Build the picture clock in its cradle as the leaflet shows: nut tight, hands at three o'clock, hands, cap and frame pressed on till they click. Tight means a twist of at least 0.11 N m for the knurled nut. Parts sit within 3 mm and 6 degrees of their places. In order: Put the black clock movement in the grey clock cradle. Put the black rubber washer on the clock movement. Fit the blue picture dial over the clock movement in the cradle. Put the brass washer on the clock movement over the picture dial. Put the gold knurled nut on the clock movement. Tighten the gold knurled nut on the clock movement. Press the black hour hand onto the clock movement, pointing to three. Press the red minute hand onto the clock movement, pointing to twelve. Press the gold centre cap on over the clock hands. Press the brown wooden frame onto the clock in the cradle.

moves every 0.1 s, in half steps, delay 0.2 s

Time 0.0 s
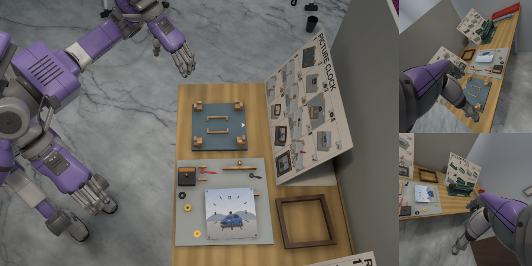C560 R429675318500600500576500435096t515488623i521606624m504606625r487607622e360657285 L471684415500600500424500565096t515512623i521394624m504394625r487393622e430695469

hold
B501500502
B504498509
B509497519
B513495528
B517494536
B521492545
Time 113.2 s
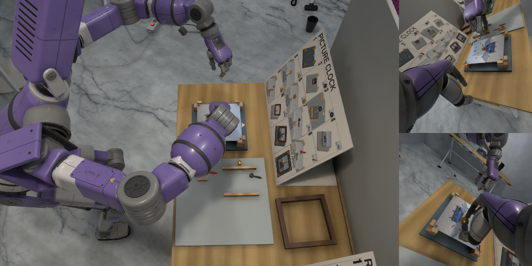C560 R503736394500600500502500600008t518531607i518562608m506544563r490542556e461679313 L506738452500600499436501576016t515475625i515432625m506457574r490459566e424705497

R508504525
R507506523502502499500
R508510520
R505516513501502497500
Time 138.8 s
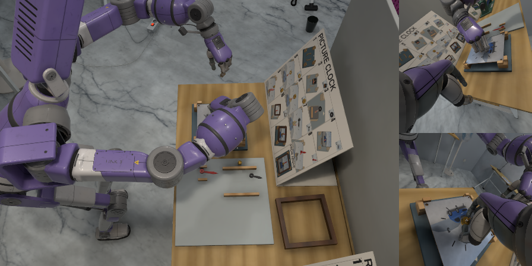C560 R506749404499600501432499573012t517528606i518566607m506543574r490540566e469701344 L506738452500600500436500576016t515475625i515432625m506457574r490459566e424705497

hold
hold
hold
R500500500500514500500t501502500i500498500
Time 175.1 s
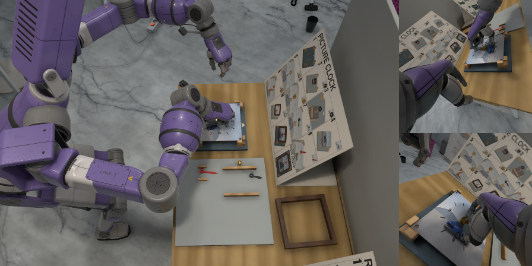C560 R506749403500600501598499518006t514531607i518561608m506543566r490541558e467698324 L506738452500600499436501577016t515475625i515432625m506457574r490459566e424704497

Rr500501499
Rm500501499
Ri501491495m500501499
Rt507510495
Ri502491496
R499502507498498501500t505508496i501493497
R499502507498486501500t502503499i501498499
R499502507500468500500t500499500i500501500
R500502506501440502500t500498500e489498468
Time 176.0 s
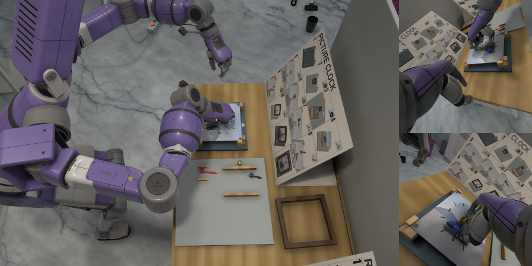C560 R506749403501600500598499518007t515531607i518561608m506545562r490543556e467698324 L505738452500600500436501576016t515475625i515432625m506457574r490459566e424704497

R500502504499420503500t500497500i500502500
R500502500500444500500t500497500i500502500
R502502499502478499500t499497500i499503500
Rt500499500m500499502r500499502
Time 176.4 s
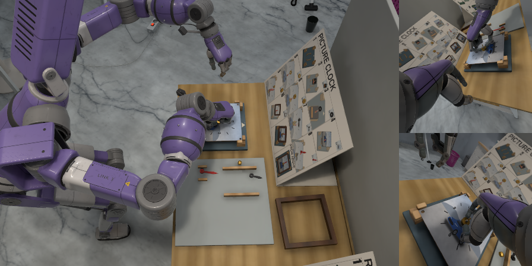C560 R506749404500600500584500554010t514529607i518563608m506545562r490543556e465698318 L506738452500600499436501576016t515475625i515432625m506457574r490459566e424703497

Rt502500500m500499506r500499505
Rt504503500i501497500m500499512r500498510
Rt503505500i501495500
Ri501495500m500500506r500499505
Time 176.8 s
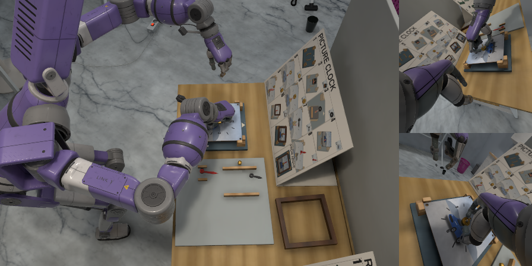C560 R506749404500600500578500562013t514527607i517566608m506544565r490542558e465699316 L505738452500600499436501576016t515475625i515432625m506457574r490459566e424704497

R500500500500502500500t501500499i500499499
R500500500500504500500t501506496i501494496m500500498r500500499
R498500501500514500500t501512493i502488493m500500497r500500497
R498500501500530500500t502517492i503485492m500500497e506494515
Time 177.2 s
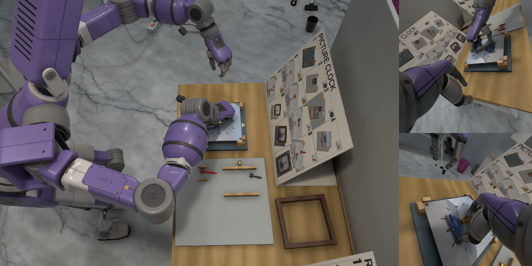C560 R506749404500600501579500561008t517530607i518562608m506544574r490540566e464699316 L505738452500600499436501576016t515475625i515432625m506457574r490459566e424704497

R498500501500558500500t502515493m500500497r500500497
R498500501498576501500t503516493i502484492m500500497r500500497
R497500503500554500500i499485492m500500497
Rt505515492i499486492m500500497r500500497
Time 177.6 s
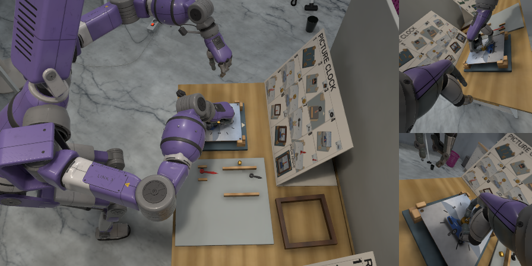C560 R506749403500600500591500541007t517531606i522561607m506544571r490540563e466698319 L505738452500600500436500576016t515475625i515432625m506457574r490459566e424704497

Rt507514493i500486492m500500497r500500497
Rt505513493i497488493m500500497
Rt506512494m500500497r500501497
Rt507511494i501489494m500500497
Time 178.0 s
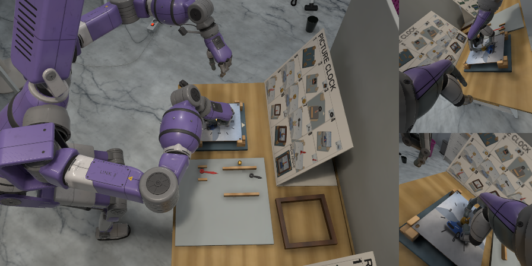C560 R506749403500600501598500518007t514531607i522562608m506544567r490541559e467699324 L506738452500600500436501576016t515475625i515432625m506457574r490459566e424704497

Ri501489494m500501498
Rr500501499
Rt507510495m500501499r499502499
hold
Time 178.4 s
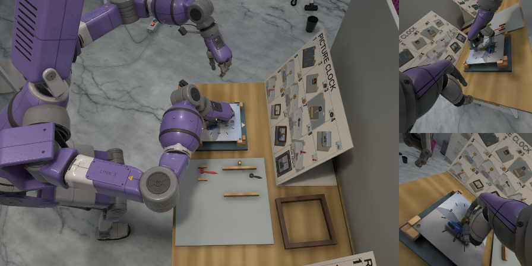C560 R506749404500600501598500519007t514531607i519562608m506544564r490541556e467699324 L505738452500600499436501576016t515475625i515432625m506457574r490459566e424704497

hold
R501502502500488500500t504505498i501495498
R501502502500470500500t499500500i500499500r501499500e495496483
R501502502500440500500t499499500i500501500
R501502502500416500500t499498500i500502500
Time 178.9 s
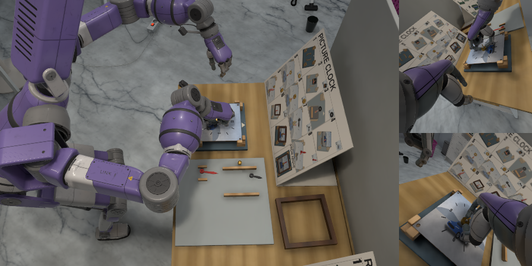C560 R506749403500600500597500522008t515531607i518562608m506545563r489543555e467699323 L505738452500600499436501576016t515475625i515432625m506457574r490459566e424704497

R502502499500410500500t500497500i500503500e488496466
R504500500500412500500t500497500i500503500
R504498500502436499500t499497500e496494491
R503498501504470498500t499499500i499502500
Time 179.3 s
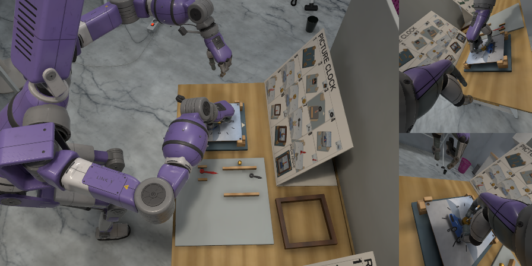C560 R506749404500600499572501569011t514529607i518564608m506545563r490542555e464698316 L505738452500600499436501576016t515475625i515432625m506457574r490459566e424704497

Rt501500500m500499502r500499502
Rt502501500m500499506r500499505
Rt503501499i500499499m500498510r500498508
Rt503505500i501494500m500500509r500499509
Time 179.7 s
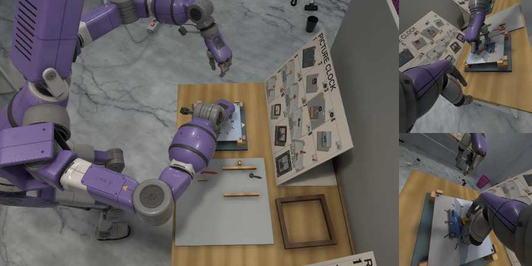C560 R507749404501600501549499587014t514527607i517567608m506545563r490542556e464697315 L505738452500600499436501576016t515475625i515432625m506457574r490459566e424704497

R500502500498502501500m500500506
Rt501504500i501495500
R500500500500502500500t501501498i501497498
R500500500500510500500t501508495i501491494m500500497r500500497
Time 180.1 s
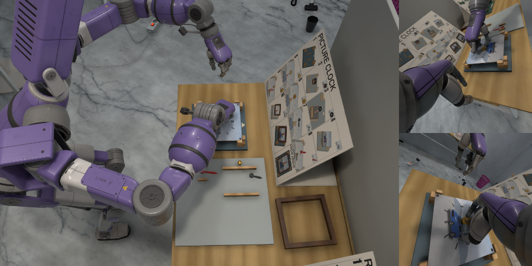C560 R507749404500600500550500587009t517530607i518563608m506543573r490540566e464697315 L506738452500600499436501576016t515475625i515432625m506457574r490459566e424704497

R500502500500522500500t502515492i503486491
R497500499500548500500t502516493i503486492m500500497e501508502
R497500499500576500500t503517492i503484491m500500497r500500497
R497502499500594500500t503516492i500484491m500500497
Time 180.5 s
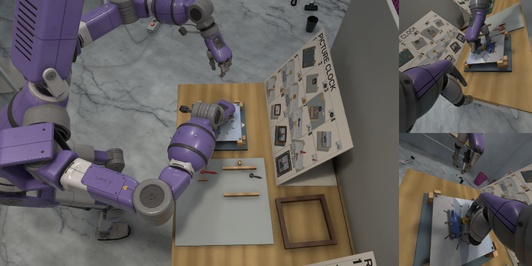C560 R507749404500600500556500583008t517530606i518562607m507543572r490540564e464697315 L506738452500600499436501576016t515475625i515432625m506457574r490459566e424704497

R498502501500602500500i500485492m500500497r500500497
R497500503500576500500t506514493m500500497r500500497
R498500505499536498500t507513494i498487493m500500497
Rt509512494i502488493m500500497r500501497
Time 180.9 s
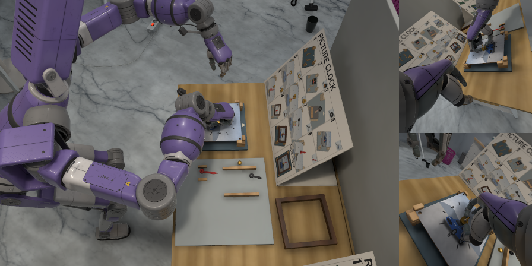C560 R506749403499600500594500533006t513532606i523561608m507543568r490541561e466698320 L506738452500600500436501576016t515475625i515432625m506457574r490459566e424704497

Rt508511494i502489494m500500497
R499502507500500500500t507510495i500490495m500501498
Rm500501498r499501499
Rt508509495i502491496m500501499
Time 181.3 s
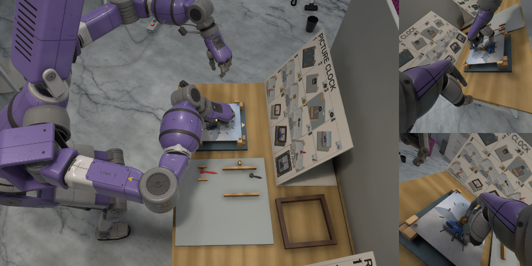C560 R506749403500600500598500518006t513532606i519561608m507544565r490541558e467699324 L505738452500600500436501577016t515475625i515432625m506457574r490459566e424704497

Rr500501499
Ri501492496r500501499
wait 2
Rt507508495
R499502509500496500500t506506498i501494498
R499502509500484500500t501502499i500498499
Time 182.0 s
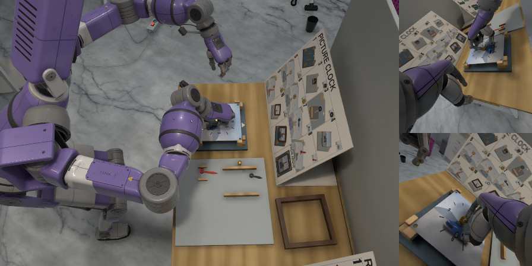C560 R506749402500600500598500518006t514532606i518561608m507545563r490543556e467699323 L505738452500600500436501576016t515475625i515432625m506457574r490459566e424704497

R499502509500466500500t500499500i500501500
R499504509501438502500t500498500i500502500
R500502506500422500500t500497500i500502500e488498466
R503500501500448500500t500497500i500502500
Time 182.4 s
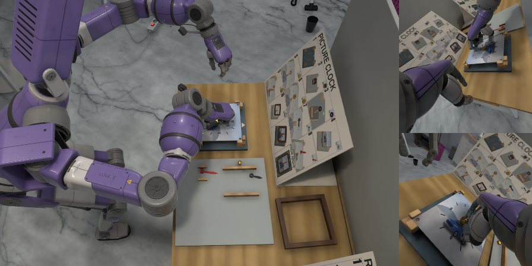C560 R506749403500600500594500535008t513531607i518562608m507545563r490543556e466699321 L505738452500600499436501576016t515475625i515432625m506457574r490459566e424704497

R502500499500482500500t500497500i500503500
hold
Rt501500500m500499503r500499503
Rt504504500i500496500m500499511r500497510
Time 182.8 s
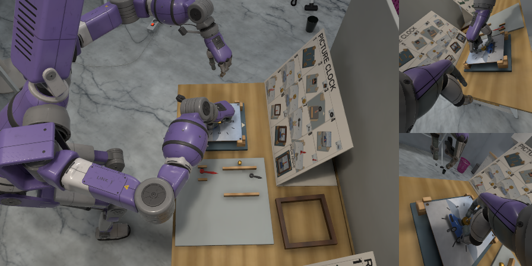C560 R506749404500600500579500562013t514527607i518565608m507545563r490543556e465699316 L506738452500600499436501576016t515475625i515432625m506457574r490459566e424704497

Rt503505500i500495500
Ri500495500
R500500500500502500500t501502498i500497498
R500500500500506500500t502509496i502491495m500500498r500500498
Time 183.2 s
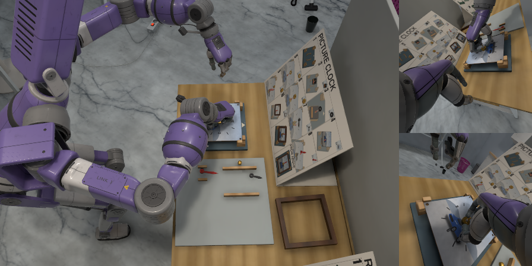C560 R506749404500600500579500562009t517530607i518563608m507543573r490540565e465699316 L506738452500600499436501576016t515475625i515432625m506457574r490459566e424704497

R500500500500516500500t502515492i503485491m500500497r500500497
R500498500500532500500t502516492i503485491m500500497
R498500501500560500500t502516492i503484491m500500497r500500497
R498500501500574500500i503485492m500500497r500500497e515496546
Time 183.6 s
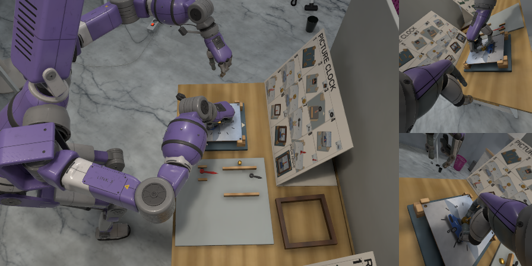C560 R506749404500600500584500554007t517531606i518562607m507544571r490540563e465699317 L506738452500600499436501576016t515475625i515432625m506457574r490459566e424704497

R498500501500550500500t504515493m500500497
R499500503t504512494i498489494m500500497r500501497
Rm500500497
Rm500500497r500501497
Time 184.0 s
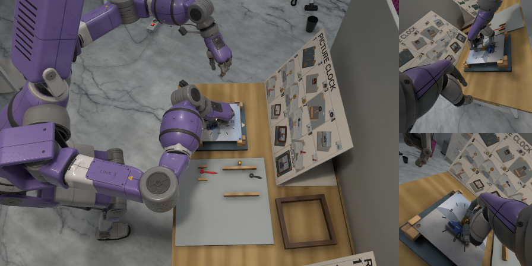C560 R506749404500600501598500518007t513531606i519562608m507544568r490540560e467699324 L506738452500600499436501576016t515475625i515432625m506457574r490459566e424704497

Rt506511495i501489494m500500497r500501498
Rm500501498r500501498
Rr500501499
Rt505510495m500501499r500501499
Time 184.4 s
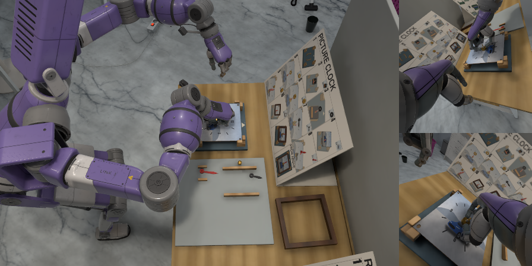C560 R506749404500600500598500519007t514531607i518562608m507544564r490542557e467699324 L505738452500600499436501576016t515475625i515432625m506457574r490459566e424704497

hold
hold
hold
hold
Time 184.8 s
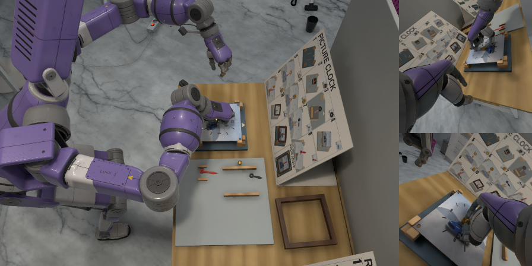C560 R506749404500600500598500519007t515531607i518562608m507545563r490543556e467698324 L505738452500600499436501576016t515475625i515432625m506457574r490459566e424704497

hold
hold
R501500502500488500500t502505498i501494498
R503500501500470500500t499500500i500499500
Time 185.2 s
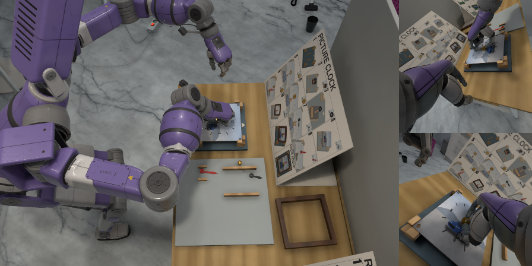C560 R506749404500600500598500519007t516531607i518562608m507545563r490543556e467698324 L505738452500600499436501576016t515475625i515432625m506457574r490459566e424704497

R503502501500440500500t500499500i500501500
R503502501500414500500t499498500i500502500e485496452
R502502499500406500500t499497500i500502499
R503500501502410499500t499497501i500502500e491496478
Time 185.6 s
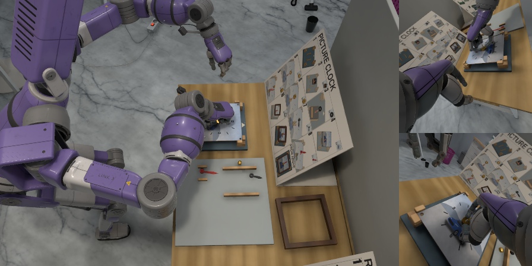C560 R506749404500600500587501549009t516530607i518563609m507545563r490543556e466699320 L505738452500600499436501576016t515475625i515432625m506457574r490459566e424704497

R501498502502436499500t500498500i500503500
R503498501502474499500t500500499m500500502r500499502
Rt501501499m500499506r500499505
Rm500498507r500499505
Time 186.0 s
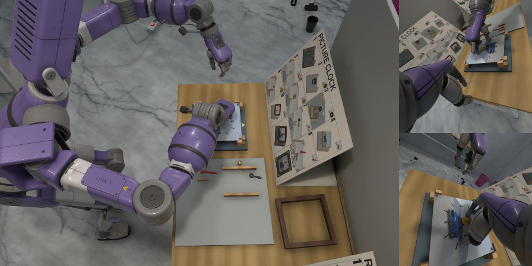C560 R507749404501600500550500587014t515527607i518566608m507545563r490543556e464698315 L506738452500600499436501576016t515475625i515432625m506457574r490459566e424703497

Rt502501500i500498500m500499509r500498508
Rt501505500i500494500
R497502499
R497502499500502500500t501500500i500494500
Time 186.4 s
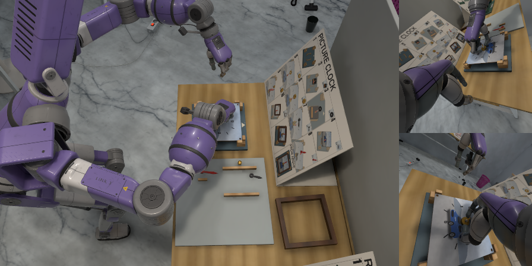C560 R507749404500600500550500587012t517528607i518566608m507543572r490540563e464698315 L506738452500600499436501576016t515475625i515432625m506457574r490459566e424703497

Rt501501499i501498498
R500500500500512500500t501508496i502492495m500500498r500501498
R500500500500524500500t502515492i503487491m500500497r500500497
R497500499500550500500m500500497e502506506
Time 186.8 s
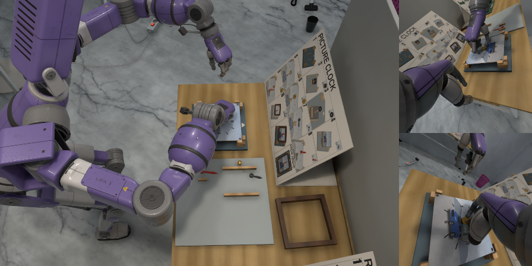C560 R507749404500600500551500586008t517529606i518562608m507543574r490540566e464698315 L506738452500600499436501576016t515475625i515432625m506457574r490459566e424703497

R497500499498578501500t502516493i502485492m500500497r500500497
R497500499500596500500t503515494i502485493m500500497r500500497
R498500501500600500500t505514494i503485493m500500497
R499500503502572499500i503486493m500500497r500501497
